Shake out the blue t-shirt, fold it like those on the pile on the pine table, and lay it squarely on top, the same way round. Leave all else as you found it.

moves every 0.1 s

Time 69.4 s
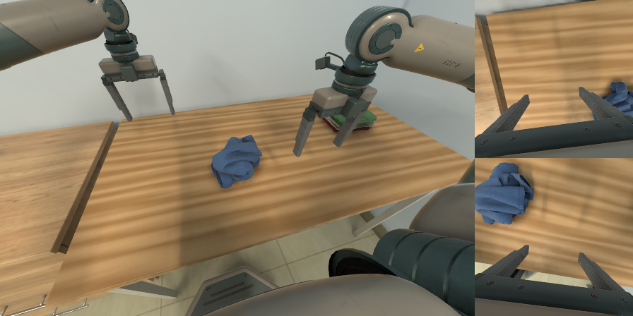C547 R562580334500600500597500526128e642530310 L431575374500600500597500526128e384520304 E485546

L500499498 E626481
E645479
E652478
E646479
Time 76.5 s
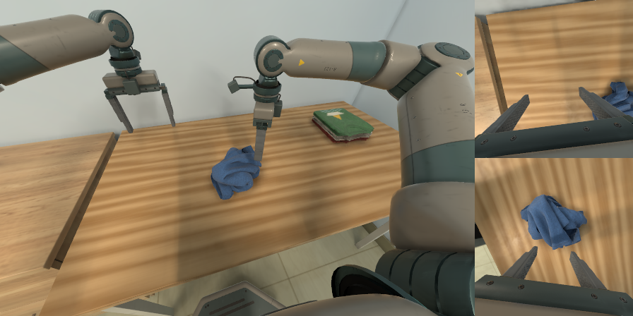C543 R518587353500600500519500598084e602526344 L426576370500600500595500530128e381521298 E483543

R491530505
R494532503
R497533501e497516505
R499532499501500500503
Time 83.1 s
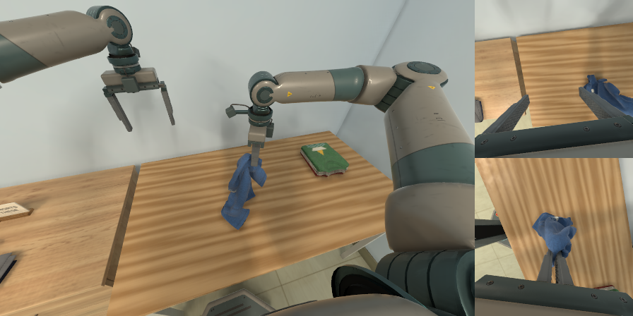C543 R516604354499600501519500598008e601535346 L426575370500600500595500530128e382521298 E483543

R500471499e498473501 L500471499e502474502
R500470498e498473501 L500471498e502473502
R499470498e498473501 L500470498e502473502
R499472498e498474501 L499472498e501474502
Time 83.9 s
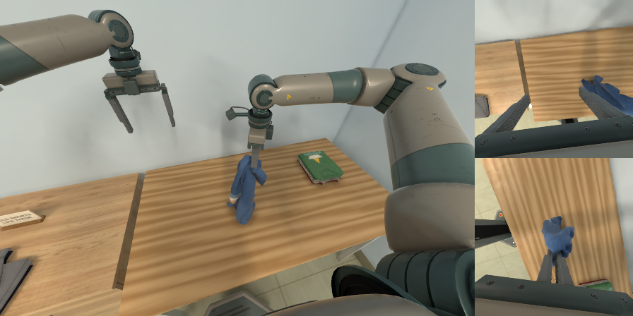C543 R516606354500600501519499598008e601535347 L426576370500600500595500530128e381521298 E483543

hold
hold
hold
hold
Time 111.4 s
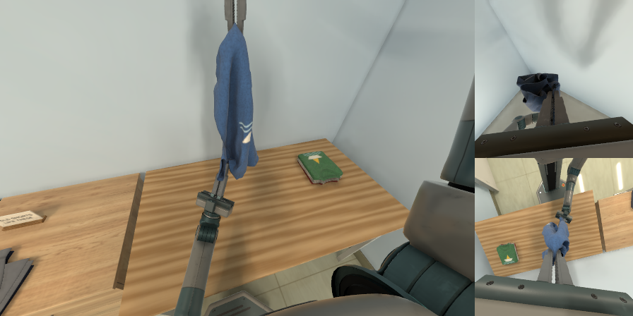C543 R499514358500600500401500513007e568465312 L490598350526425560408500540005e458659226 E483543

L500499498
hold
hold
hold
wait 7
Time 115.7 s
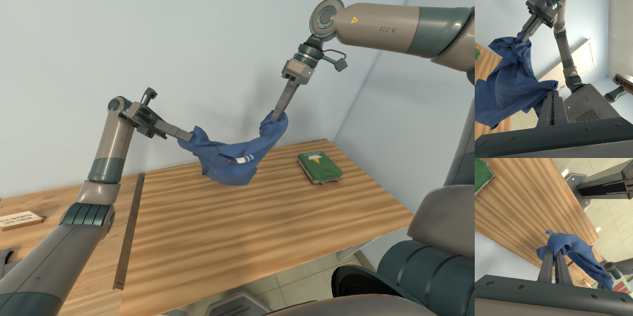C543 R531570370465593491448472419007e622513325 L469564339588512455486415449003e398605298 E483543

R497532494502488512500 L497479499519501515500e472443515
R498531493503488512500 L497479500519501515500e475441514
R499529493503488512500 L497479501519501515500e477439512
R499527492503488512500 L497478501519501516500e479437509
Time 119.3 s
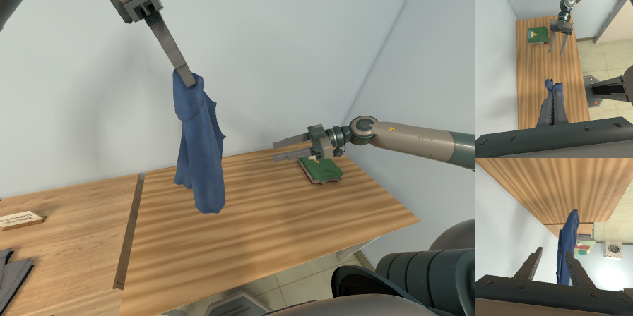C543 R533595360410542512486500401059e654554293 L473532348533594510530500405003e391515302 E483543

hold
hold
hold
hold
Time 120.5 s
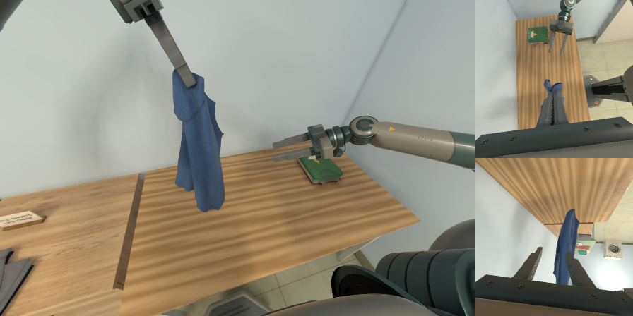C543 R533595360410542512486500401059e654554293 L473532348533594510530500405003e391515302 E483543

hold
hold
hold
hold
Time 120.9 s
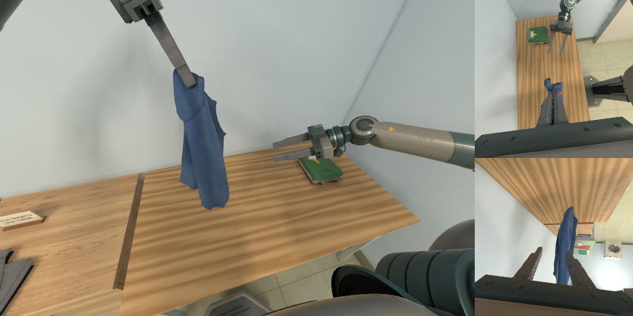C543 R533595360410542512486500401059e654554293 L473532348533594510530500405003e391515302 E483543

hold
hold
hold
hold
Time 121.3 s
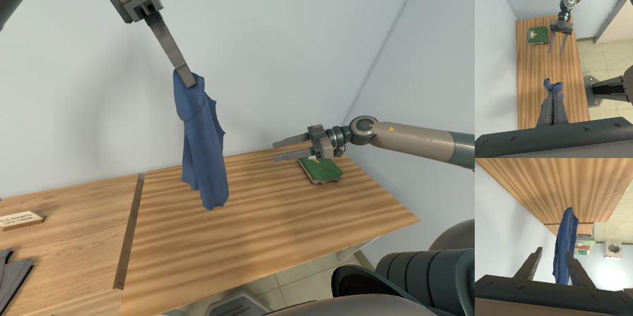C543 R533595360410542512486500401059e654554293 L473532348533594510530500405003e391515302 E483543

hold
hold
hold
hold
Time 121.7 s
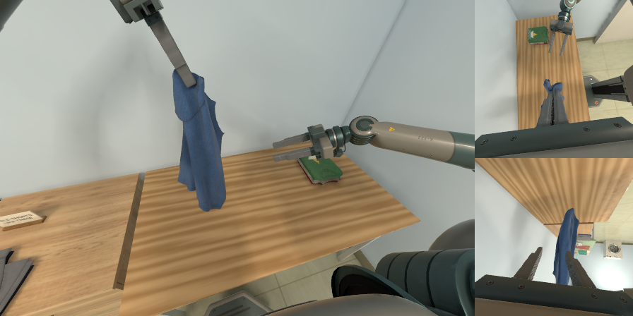C543 R533595360410542512486500401059e654554293 L473532348533594510530500405003e391515302 E483543

hold
hold
hold
hold
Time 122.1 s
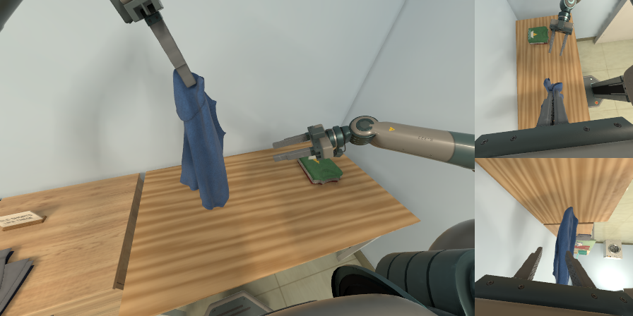C543 R533595360410542512486500401059e654554293 L473532348533594510530500405003e391515302 E483543

hold
hold
hold
hold
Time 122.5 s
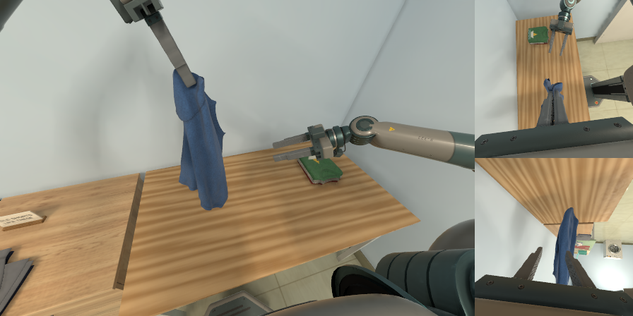C543 R533595360410542512486500401059e654554293 L473532348533594510530500405003e391515302 E483543

hold
hold
hold
hold
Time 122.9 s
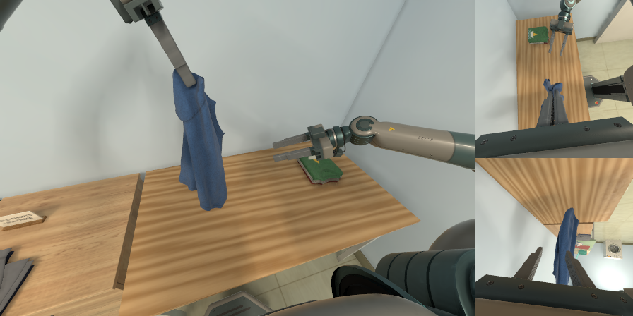C543 R533595360410542512486500401059e654554293 L473532348533594510530500405003e391515302 E483543

hold
hold
hold
hold
hold
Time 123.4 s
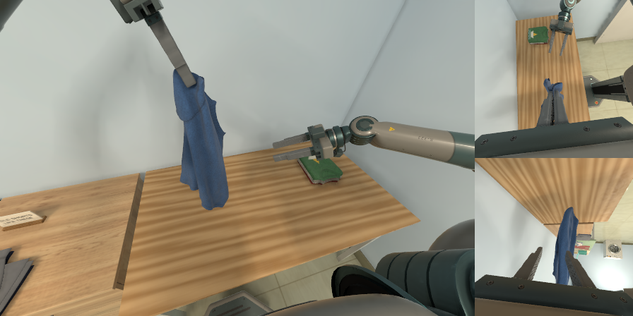C543 R533595360410542512486500401059e654554293 L473532348533594510530500405003e391515302 E483543

R492499500500498502500
R485500502500495504496
R473501504499492507500
R465502506499489510496 L499499499
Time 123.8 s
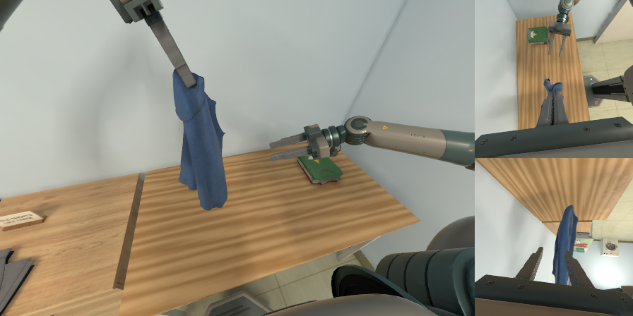C543 R529595361408539508491499400055e652553298 L473532348533594510530500405003e391515302 E483543

R460503508499487512500
R459503509500486513497
R459503508500486513500
R459502507499486513497
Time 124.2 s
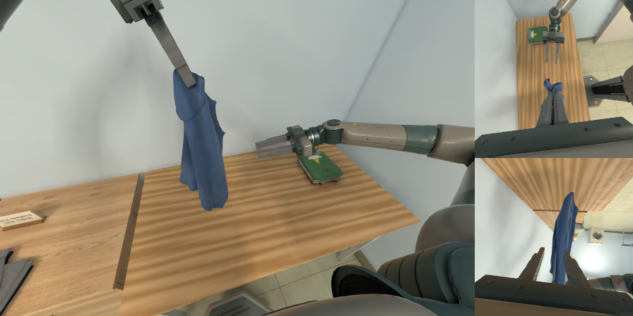C543 R516596363404526493507498400048e643555313 L473532348533594510530500405003e391515302 E483543

R459502507499486513500e459519548
R460502507499487512500e457518546
R466502507500489510500e461518538
R474502505500492508500e469516528
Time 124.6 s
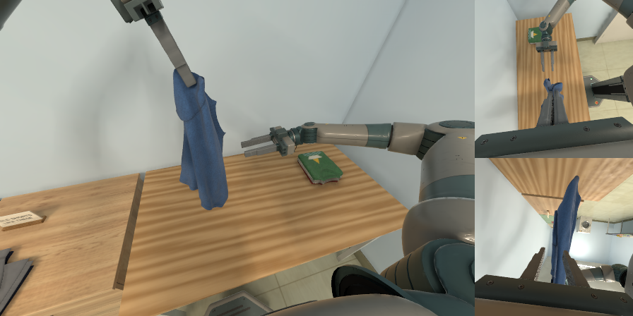C543 R504597366403513478522499403045e630560328 L473531348533594510530500405003e391515302 E483543

R485500502
hold
hold
R499499498500500500500
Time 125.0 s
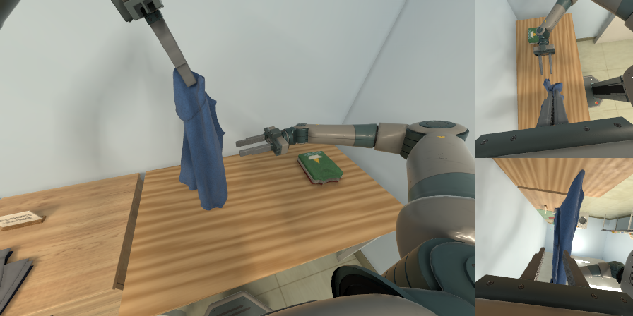C543 R500597367404509474526500403045e626563331 L473531348533594510530500405003e391515302 E483543

hold
hold
hold
hold
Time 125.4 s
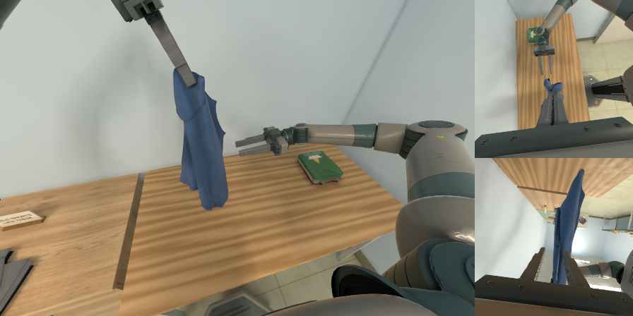C543 R500598367404509474526500403045e625563332 L473531348533594510530500404003e391515302 E483543

hold
hold
hold
hold
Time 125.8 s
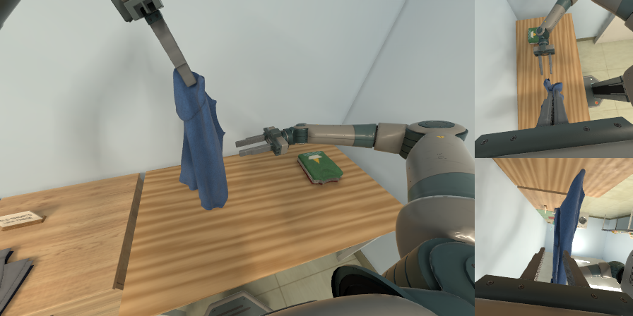C543 R500598367404509474526500403045e625563332 L473531348533594510530500405003e391515302 E483543

hold
hold
hold
hold
hold
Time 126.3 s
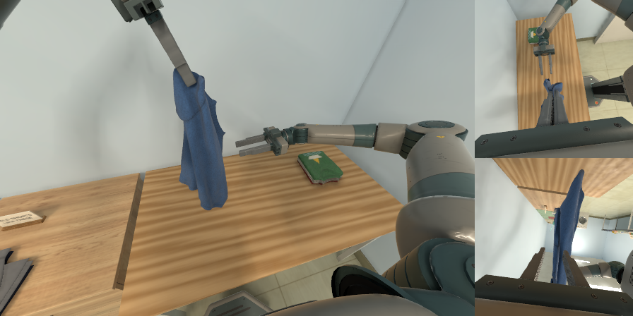C543 R500598367404509474526500403045e625563332 L473531348533594510530500405003e391515302 E483543

hold
hold
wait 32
R495499497500499500496
R489500496500498500493
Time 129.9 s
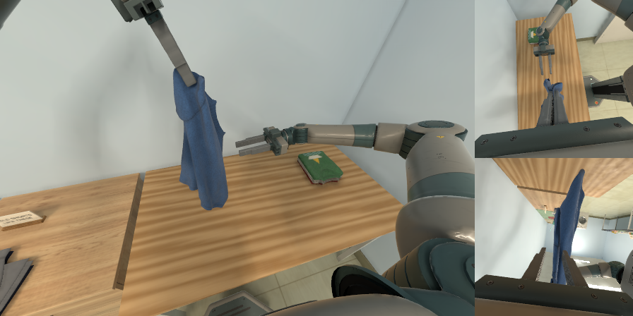C543 R499598367404509474527500404038e625563332 L473531348533594510530500405003e391515302 E483543

R481501494500496500500
R475502492501495500496
R472502490501494500500
R471502489501494500500
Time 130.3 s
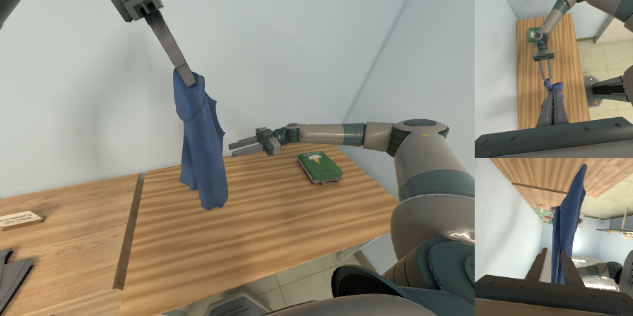C543 R492599365406509468532500405034e620564336 L473531348533594510530500405003e391515302 E483543

R471502489
R471502489e477504515
R471502489500499500500e481502512
R472501488
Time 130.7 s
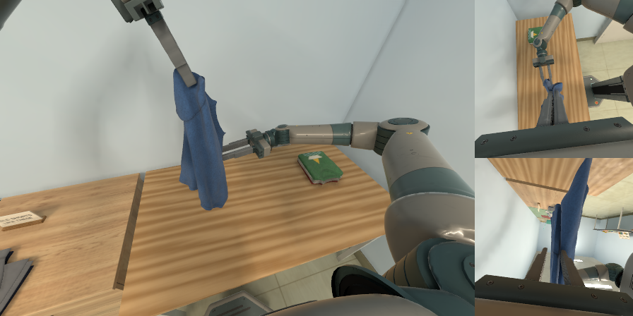C543 R483600362407509465535500406034e614566340 L473531348533594510530500405003e391515302 E483543

R476501489
R481501491
hold
hold
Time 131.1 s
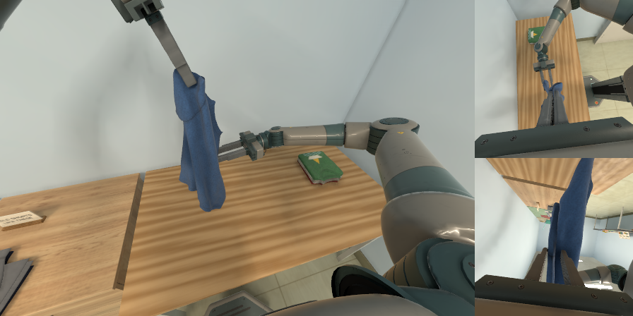C543 R477600360407508465535500406034e610567342 L473532348533594510530500405003e392515302 E483543

hold
hold
hold
hold
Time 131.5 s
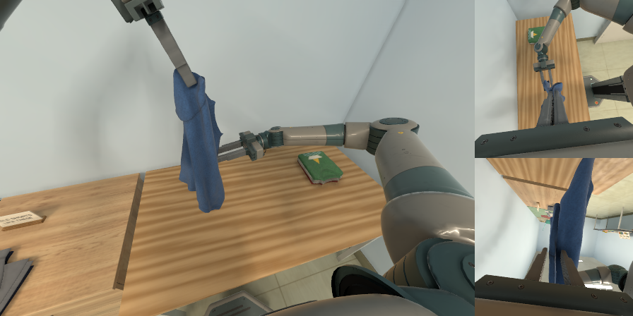C543 R477600360407508465535500406034e610567342 L473531348533594510530500404003e391515302 E483543

R498499499
hold
hold
hold
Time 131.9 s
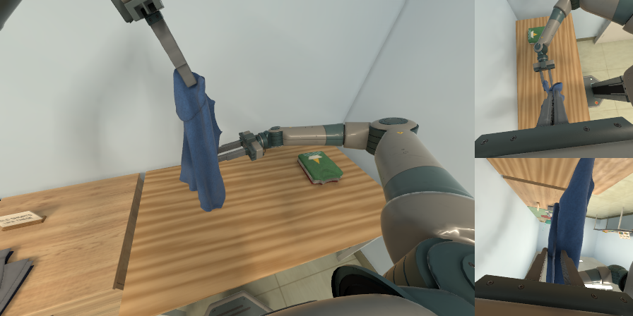C543 R477600360407508465535500406034e610567342 L473531348533594510530500405003e391515302 E483543

hold
hold
hold
hold
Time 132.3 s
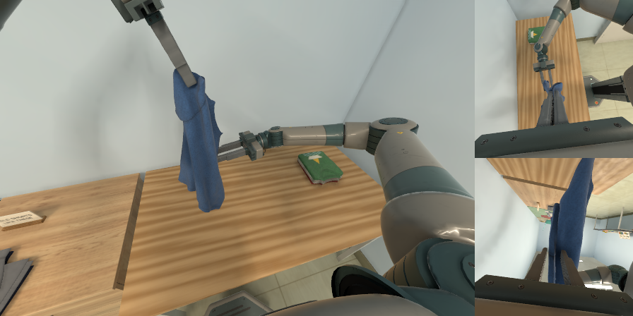C543 R477600360407508465535500406034e610567342 L473532348533594510530500405003e391515302 E483543

hold
hold
hold
hold
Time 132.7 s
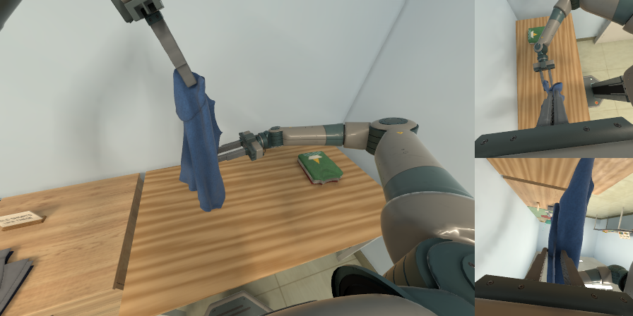C543 R477600360407508465535500406034e610567342 L473532348533594510530500405003e391515302 E483543

hold
hold
hold
hold
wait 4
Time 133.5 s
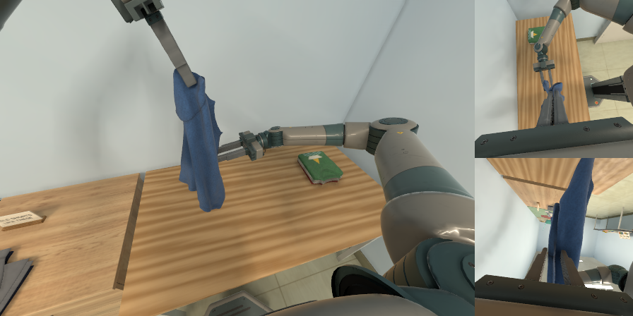C543 R477600360407508465535500406034e610567342 L473532348533594510530500405003e391515302 E483543

R499499499500500500491
R499499499500500500481
R499499500
R499499500500500499492
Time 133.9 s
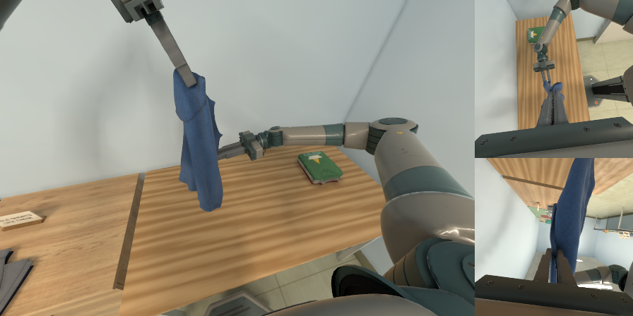C543 R477600360407508465535500406005e609567343 L473532348533594510530500405003e391515302 E483543

R498499500
hold
R498499499500500500500
hold
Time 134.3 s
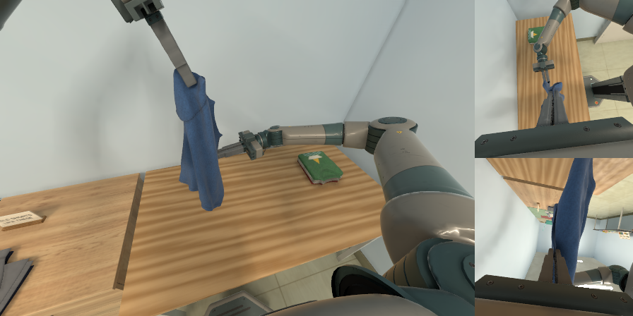C543 R476600360407509465535500406005e609566343 L473531348533594510530500405003e391515302 E483543

R499499499500500500495
hold
hold
hold
hold
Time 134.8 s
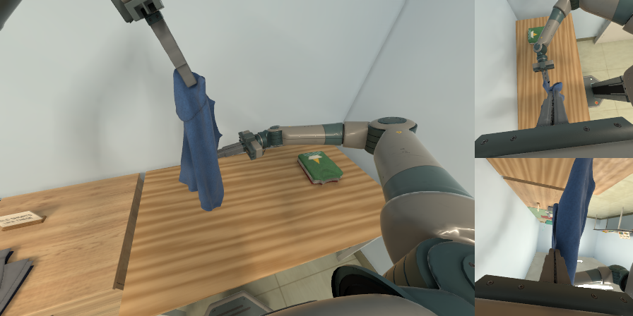C543 R476600360407509465535500406002e609566343 L473531348533594510530500405003e391515302 E483543

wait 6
R505497499501500497500 L497500498
R513494501502500494500 L494501498
R523490504504501489500 L491504497
R531487506506501485500 L488505497
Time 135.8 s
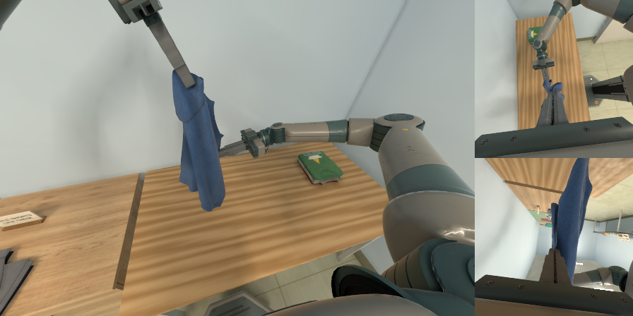C544 R480599361407514466535500406002e612562342 L472532348533594510530500405003e390515301 E483543

R534485506507501483500e517450490 L487507496
R536483506507500481500 L485507497
R535482506506500481500 L485509497500500501500
R533480506506500481500 L484509497
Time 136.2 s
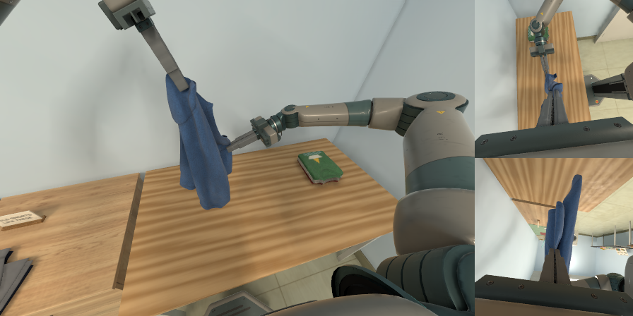C543 R491594364412535468534500406002e618545338 L468534347533594510530500405003e387518300 E483543

R531480506506500481500 L485510497
R530479505506500481500 L485509497
R528478504507501481500 L485510497
R526476503507501481500 L485510497
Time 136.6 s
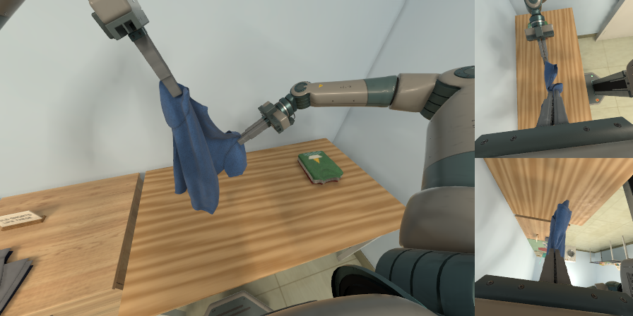C543 R502587366421554472533499406002e621531333 L463538347532594510530500405003e383520299 E483543

R524475502507501480500e497465492 L484511497
R523473502506500480500e494465493 L484511497
R522472502506500480500e493469494 L484512496
R522471502506501481500e491471495 L484513496
